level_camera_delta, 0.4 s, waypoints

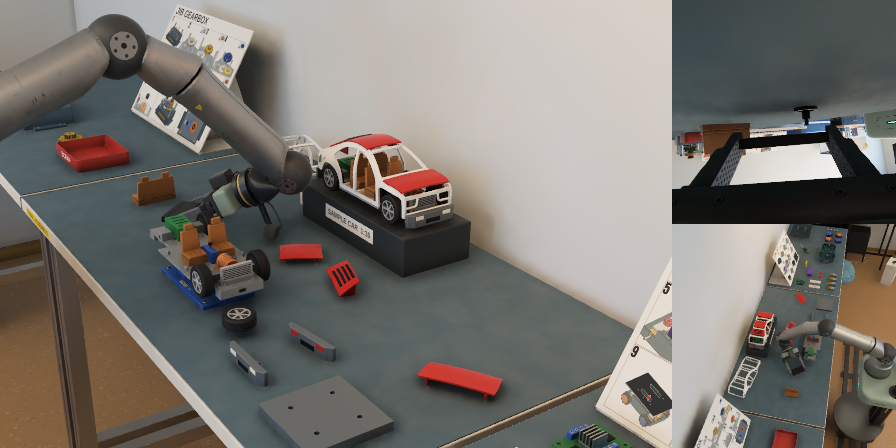R -270 638 1543, -86 44 26, -30 0 -95, 83. Base. Camera 671, 0 39 92, 100 0 0

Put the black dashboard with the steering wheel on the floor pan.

R500515500500500500490 B500500500
